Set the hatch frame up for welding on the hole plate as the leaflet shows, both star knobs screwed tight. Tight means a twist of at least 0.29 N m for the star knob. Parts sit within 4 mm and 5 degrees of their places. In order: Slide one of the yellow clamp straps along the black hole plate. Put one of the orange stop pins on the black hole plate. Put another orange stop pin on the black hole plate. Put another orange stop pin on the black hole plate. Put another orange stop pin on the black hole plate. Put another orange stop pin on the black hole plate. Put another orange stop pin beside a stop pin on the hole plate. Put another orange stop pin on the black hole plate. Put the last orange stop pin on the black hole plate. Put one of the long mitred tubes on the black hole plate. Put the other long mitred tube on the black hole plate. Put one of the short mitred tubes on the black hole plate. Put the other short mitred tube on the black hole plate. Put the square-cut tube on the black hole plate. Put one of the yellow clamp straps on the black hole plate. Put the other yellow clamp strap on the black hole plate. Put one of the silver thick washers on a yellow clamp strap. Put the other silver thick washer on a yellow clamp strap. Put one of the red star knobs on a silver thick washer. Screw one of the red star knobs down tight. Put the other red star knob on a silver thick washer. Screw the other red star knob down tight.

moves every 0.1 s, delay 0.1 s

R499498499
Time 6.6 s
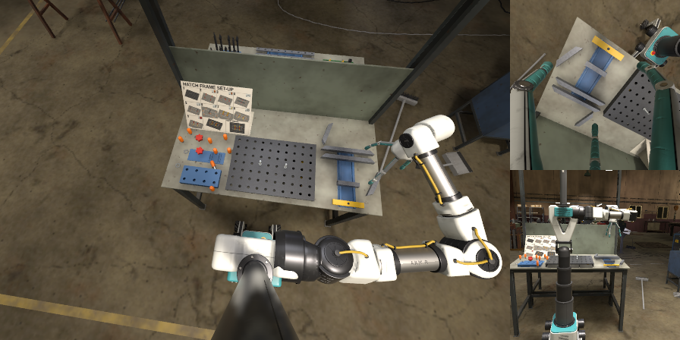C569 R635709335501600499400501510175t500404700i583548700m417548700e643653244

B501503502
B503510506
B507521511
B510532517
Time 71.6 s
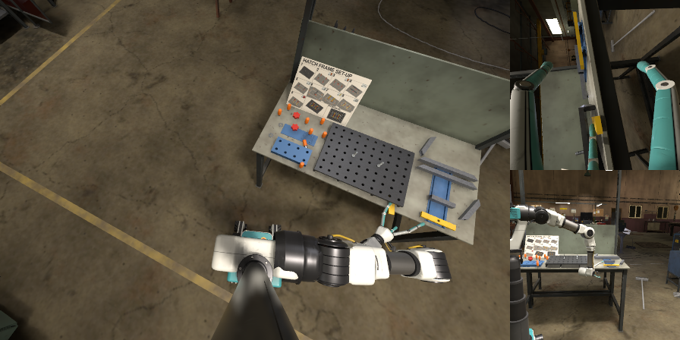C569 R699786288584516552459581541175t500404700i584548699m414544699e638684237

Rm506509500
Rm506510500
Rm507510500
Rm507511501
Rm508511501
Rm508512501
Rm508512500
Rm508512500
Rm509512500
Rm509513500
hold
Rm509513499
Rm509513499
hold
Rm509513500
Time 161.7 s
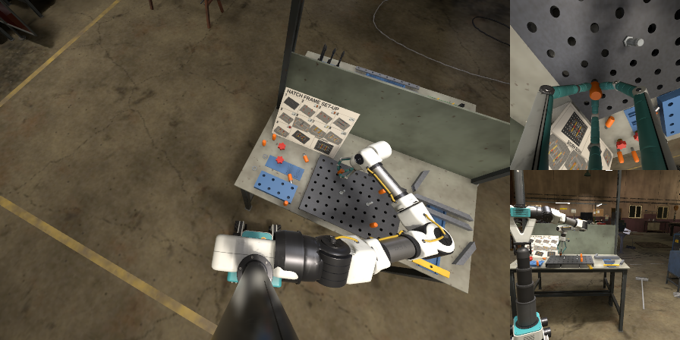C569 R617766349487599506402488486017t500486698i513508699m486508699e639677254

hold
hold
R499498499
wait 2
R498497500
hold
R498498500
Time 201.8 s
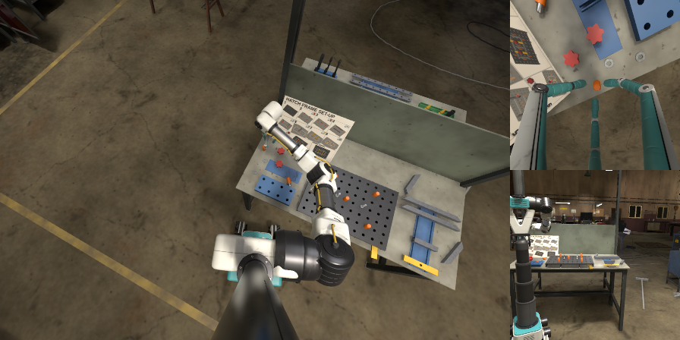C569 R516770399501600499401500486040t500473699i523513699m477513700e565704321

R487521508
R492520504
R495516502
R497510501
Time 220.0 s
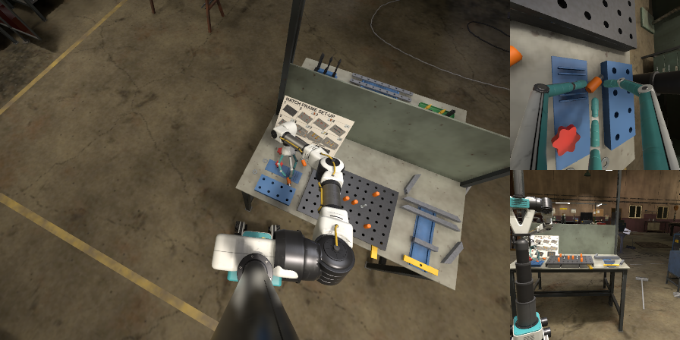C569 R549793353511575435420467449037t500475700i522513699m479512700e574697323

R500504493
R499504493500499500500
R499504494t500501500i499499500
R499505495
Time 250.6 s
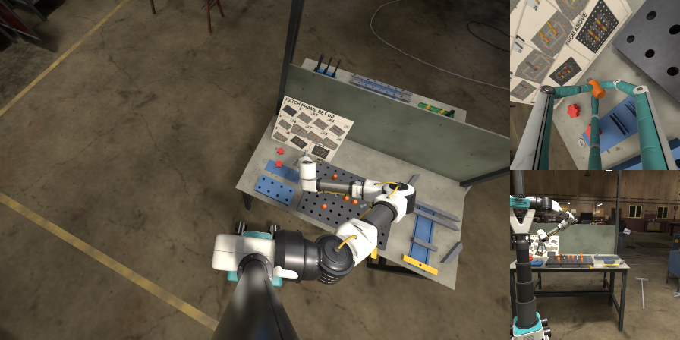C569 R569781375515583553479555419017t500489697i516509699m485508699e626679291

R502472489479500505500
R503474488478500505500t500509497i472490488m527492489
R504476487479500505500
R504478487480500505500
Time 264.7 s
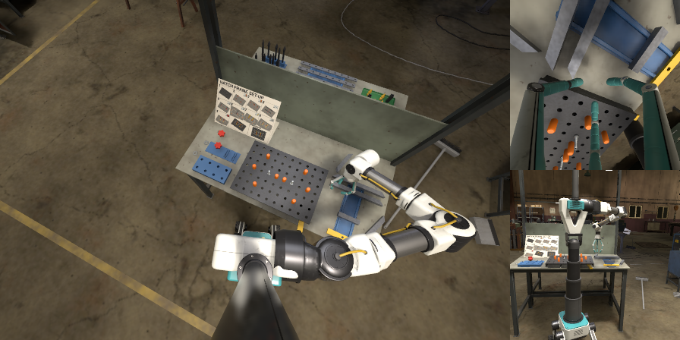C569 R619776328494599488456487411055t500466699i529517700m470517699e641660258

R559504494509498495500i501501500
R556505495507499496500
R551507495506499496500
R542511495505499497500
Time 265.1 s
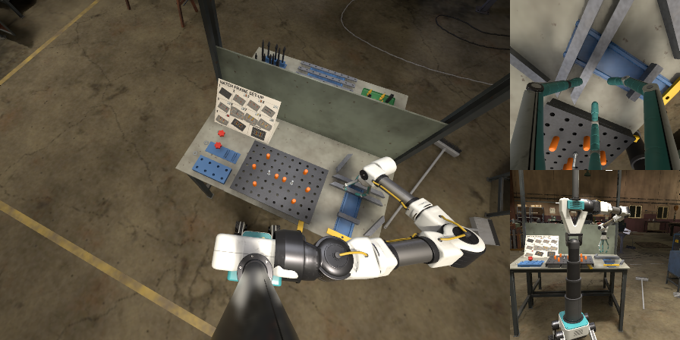C569 R638778327499600497457496410056t500465699i530517700m470517699e642659250

R532514496
R520517497502500498500
R511519498
R504517498501500499500e499502510
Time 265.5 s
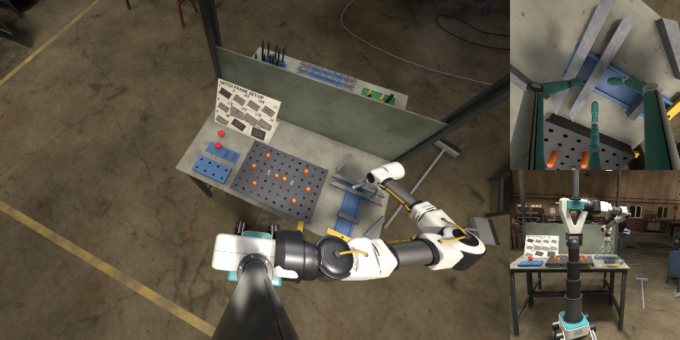C569 R646783327500600499458500409056t500465699i530517700m470517699e642660249

R502513497
R500507498
hold
hold
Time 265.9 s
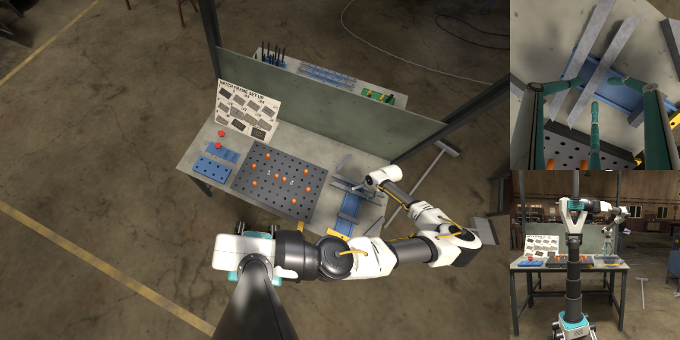C569 R647788326501600500458500409056t500465699i530517700m470517699e642661251

hold
hold
R499506497
R499513496
R499520496
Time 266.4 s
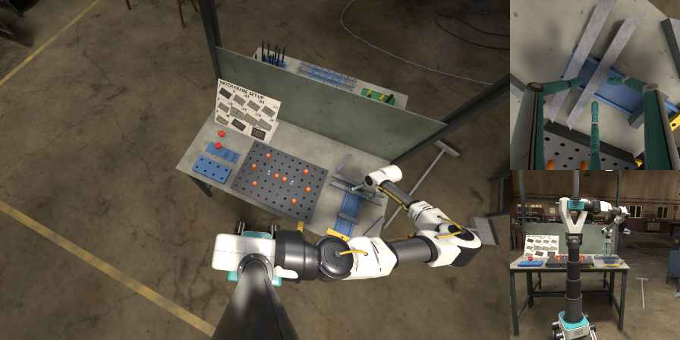C569 R648790326501600500458500409056t500465699i530517700m470517699e642661252

R499521498
R499519498
R499514498
R499508498
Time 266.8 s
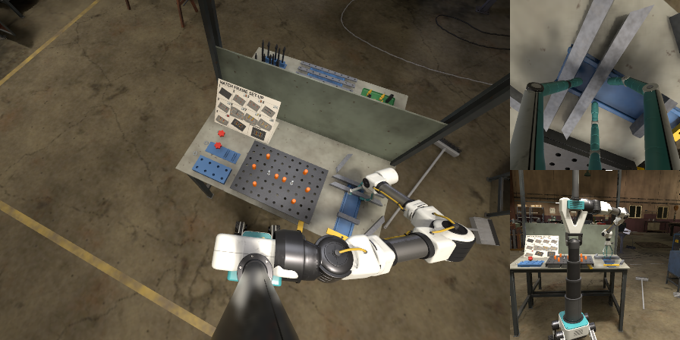C569 R648796325501600500458500409056t500465699i530517700m470517699e641663255

hold
hold
hold
Rt500502500i497498500m502499500
Rt500505500i495497500m504498500
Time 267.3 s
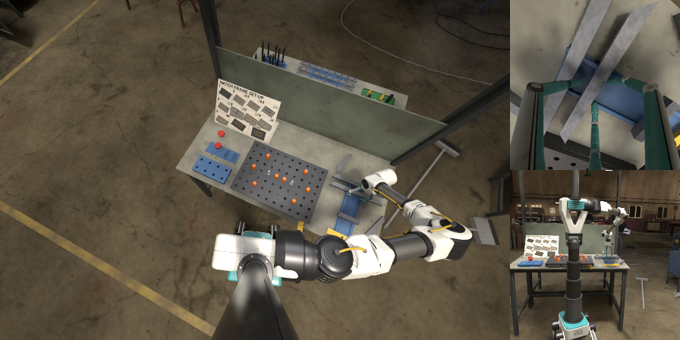C569 R648798325501600500458500409056t500466699i530517700m470517699e641664256

hold
Rt500505500i495497500m504498500
Rt500505500i495497500m504498500
Ri495497500m504498500
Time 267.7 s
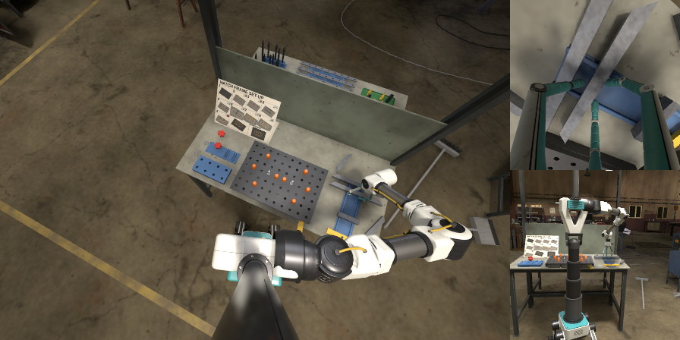C569 R648798325501600500458500409044t500472699i524514700m475515699e641664256

Rt500504500i495497500m504498500
Rt500504500i495497500m504498500
Rt500504500i500500499m504498500
Rt500499500m504497500
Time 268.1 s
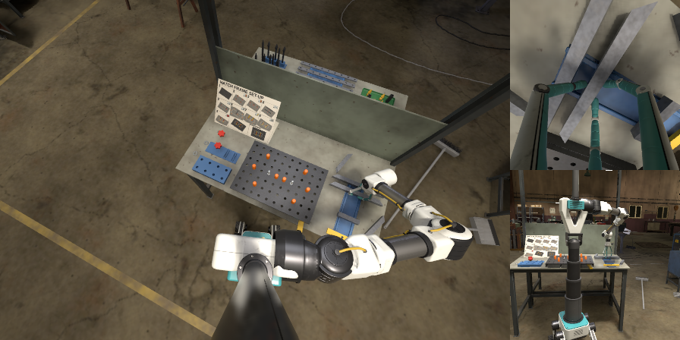C569 R648798325501600500458500409034t500476699i519512700m480512699e641664256

Rt500499500i501500500m504497500
Rm504497500
Ri501500500m505496500
hold
Rt500505499i493496498m507495497
Rt500518494i477487492m521486490
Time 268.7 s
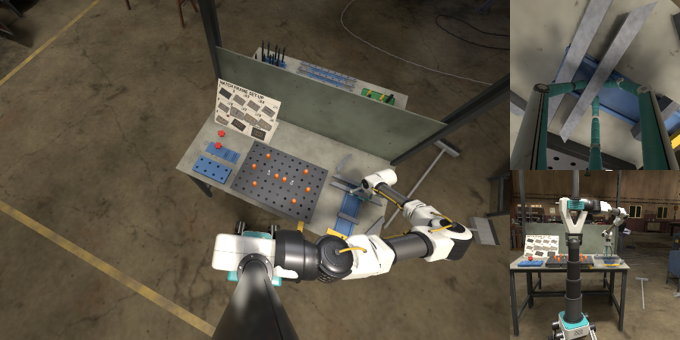C569 R648798325501600500458500409033t500475700i521512699m484511700e641664256

Rt500530489i464479484m534478482
Rt500534487i467478483m534476481
R498498499t500537486i479477488m524475485
R498496499t500536486i481477488m523474485
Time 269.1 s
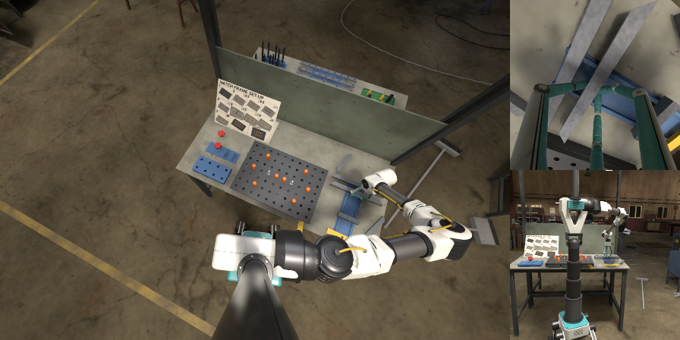C569 R648798325501600500458500409016t500478699i505509695m496509696e641664256

R499493499t500534487i482475488m522473485
R499489499m521472486
R499485500i482475488m519472486
R499482499
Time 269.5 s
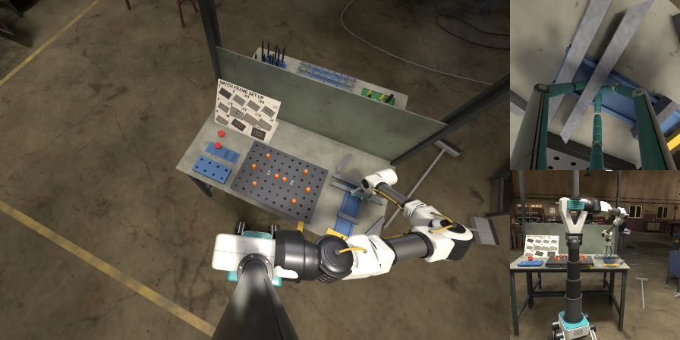C569 R648797325501600500458500409015t500477699i505508696m497509696e641663255

R499479499t500535486i483475488m517471486
R499478499
R499478500i485475489m516470487
R498479500i486475489m515471487
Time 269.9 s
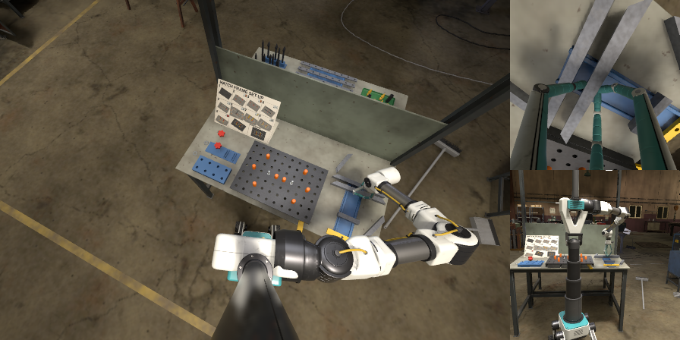C569 R648792325501600500458500409015t500476699i506508696m497508696e641662252

R498480500m514470488
R498481499t500537486i487475490m513470488
R498482499
R498485500i489475490m511470488
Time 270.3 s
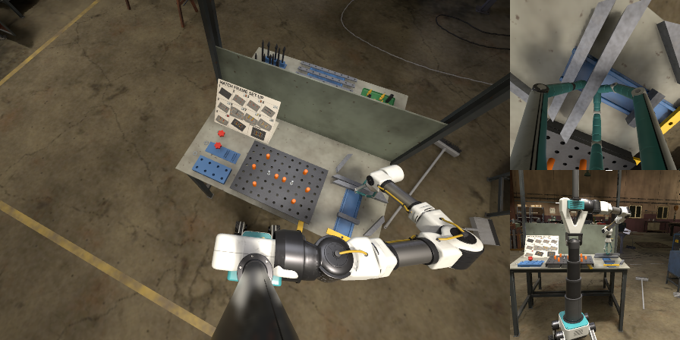C569 R648786325501600500458500409014t500475699i506507696m497507697e642660249

hold
Rt500538485i490475490m510469488
hold
Ri491474491m509470489
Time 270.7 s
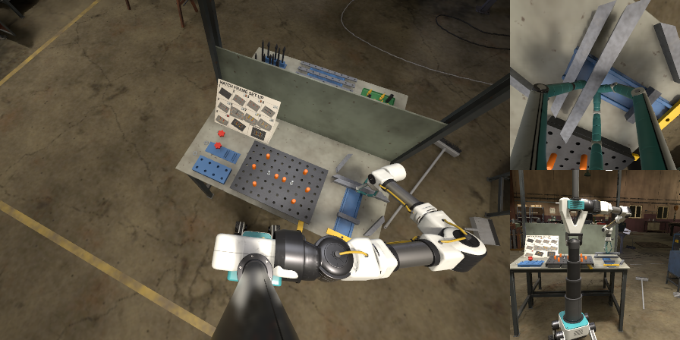C569 R648783326501600500458500409014t500475699i506506696m497506697e642660248

hold
R498496498
R498490498
R498483498
R496475499501501499500
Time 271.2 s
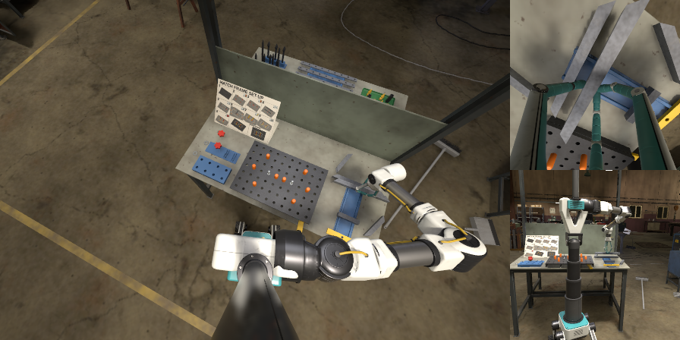C569 R647782325501600500458500409014t500474699i506506696m497506697e642659248

R494471500501503500500
R490473501500507500500
R486478503500511500500
R480484506500516500500
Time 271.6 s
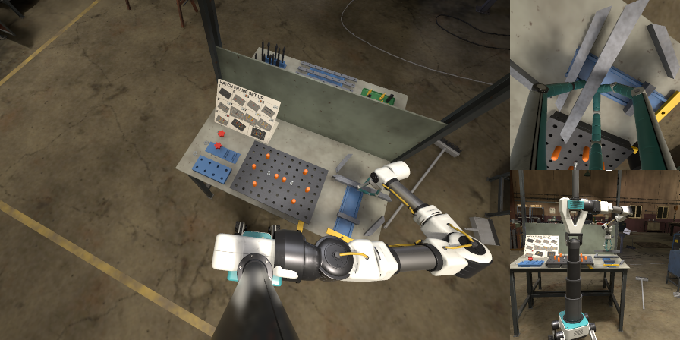C569 R646774326501600500454501411014t500474699i507506696m497506697e642658244

R476489507500520500500
R472492508500522500500
R470494508500523500500
R470495508500523500500t500539484i492474490m509471489
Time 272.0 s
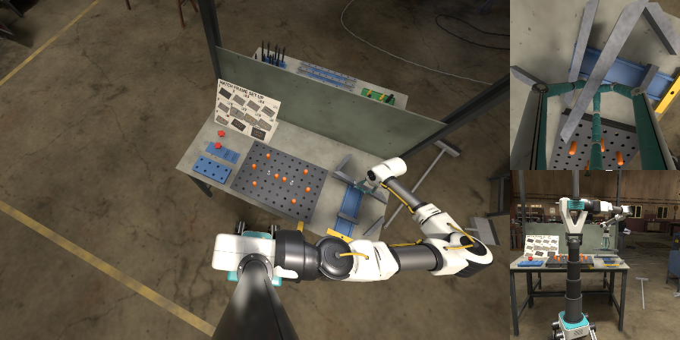C569 R640771328501600500438501421014t500474699i507506696m497506697e642658245

R470496508500523500500
R470496508500523500500
R469496509500523500500
R469497509501523500500e499500515
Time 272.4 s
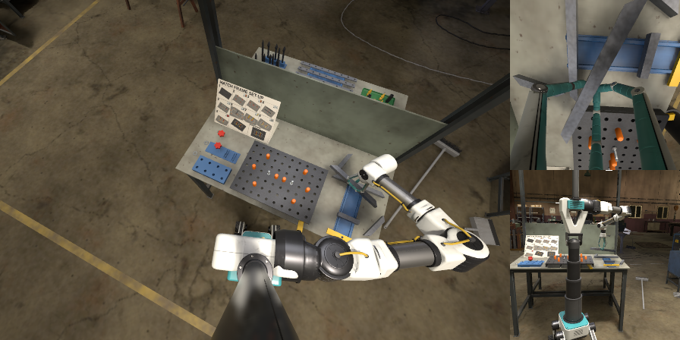C569 R631771331501600500420501440014t500474699i507505696m497506697e642658248

R469497508501523500500
R471496508501523500500
R472496508500523500500t500540484i492475491m508472490
R473496508500523500500
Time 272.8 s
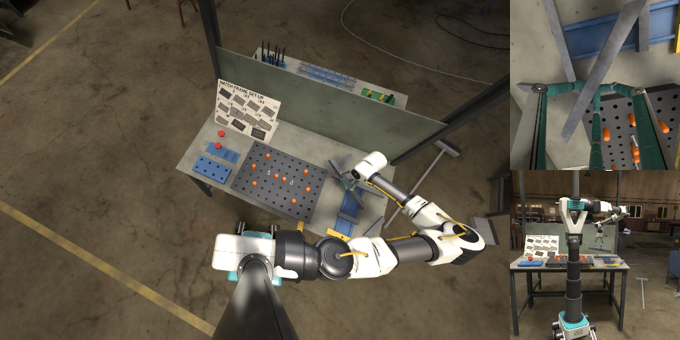C569 R620771335501600500406501466014t500474699i507505696m497506697e641659254

R473496509500523500500
R473497508500523500500
R473497508500523500500
R474497507500523500500
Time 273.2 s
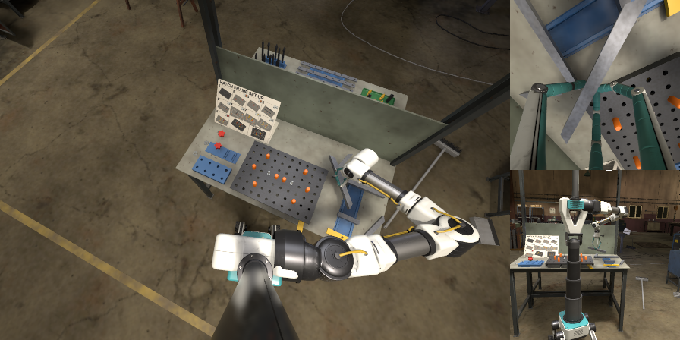C569 R613770338501600499401501488014t500474699i507505696m497506697e641660258

R473497507501523500500e497501515
R473497507501523500500
R473497508500523500500
R474497508500523500500
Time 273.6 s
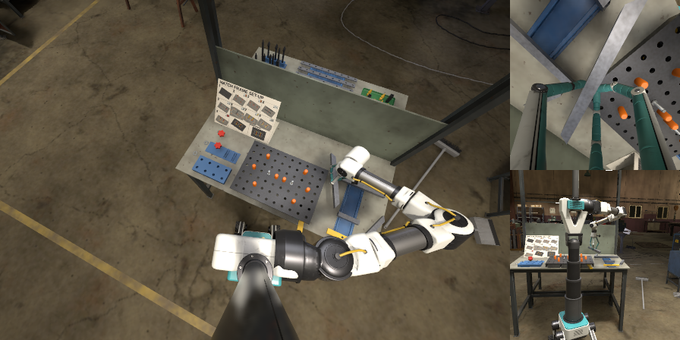C569 R605770341501600500401501515014t500474699i507505696m497506697e640660263

R474497508500523500500
R473498507500523500500
R473497508500523500500
R473497508500523500500
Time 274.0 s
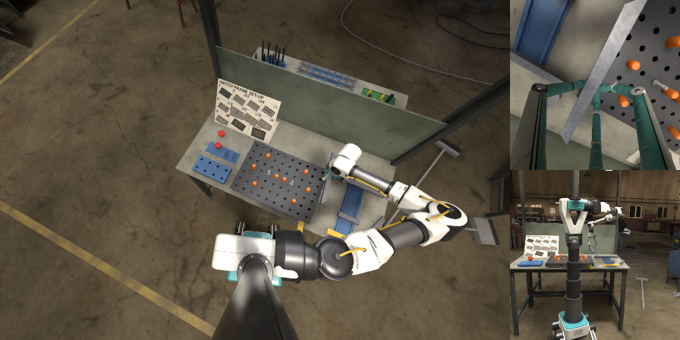C569 R596770344500600499410501543014t500474699i507505696m497506697e638661271

R474496509500523500500
R474496508501523500500e494502516
R475497508501523500500
R475497507500523500500
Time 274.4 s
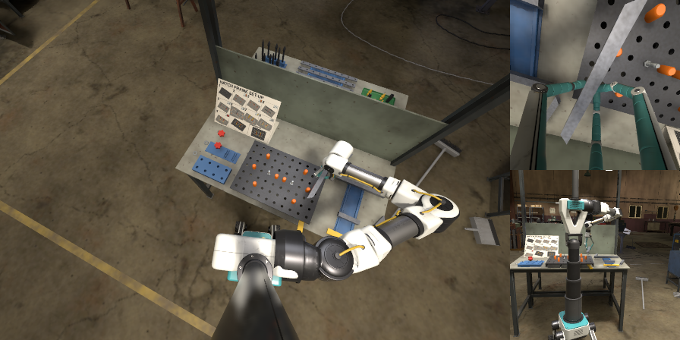C569 R588769347500600499424500565014t500474699i507505696m497506697e636662276

R475498508500523500500
R474499509500523500500
R473499510500523500500t500541483m507472490
R474498510500523500500
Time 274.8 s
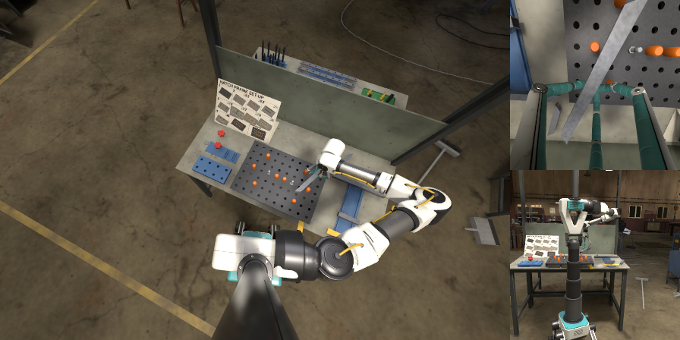C569 R581770350500600499443501582014t500474699i507505696m497506697e633664283

R474497511500523500500
R474497511500523500500e489503519
R474497511500523500500
R474498511500523500500
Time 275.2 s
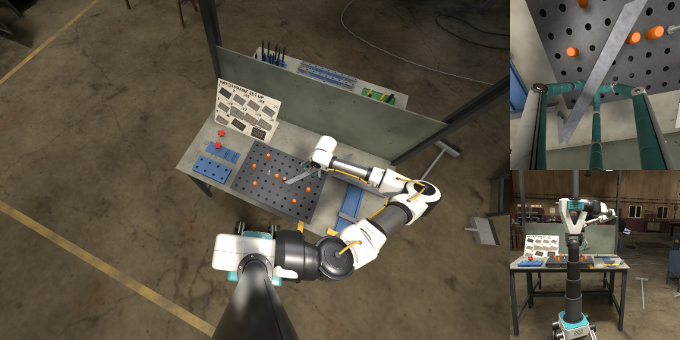C569 R574770353500600499464501593014t500474698i507505696m497506697e630666288

R474499510500523501500
R474499510500523501500
R474499510500523500500
R473499510500523500500
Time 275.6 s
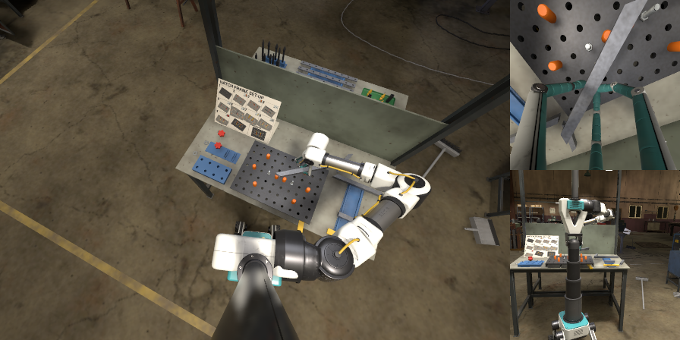C569 R566770357499600499489501599014t500474698i507505696m497506697e626668294

R473499510500523500500
R475499509500521500500e486505516
R476499509500520500500
R478500508500518500500
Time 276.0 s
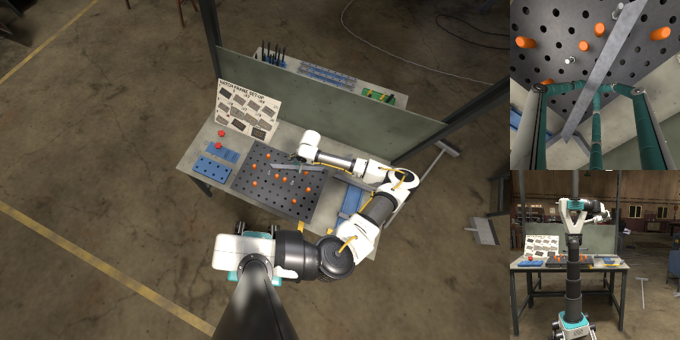C569 R557771361499600499518501598014t500474698i507505696m497506697e620671302

R479501507500516501500
R481502507500514501500
R481503506500512500500
R482505506500510500500
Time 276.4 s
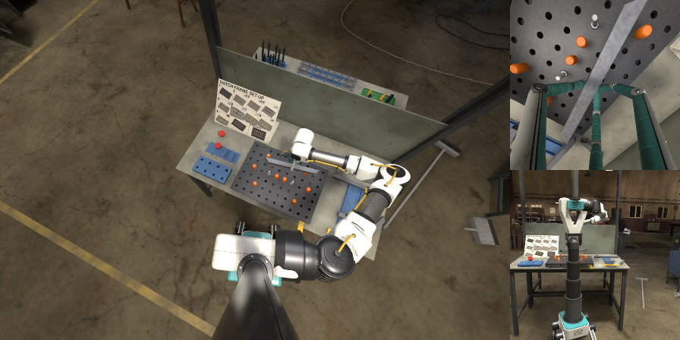C569 R551772363498600499535501594014t500474698i507505696m497506697e616674305

R483505506501508500500
R486505505501506500500
R489504504501505500500
R492502502500503500500
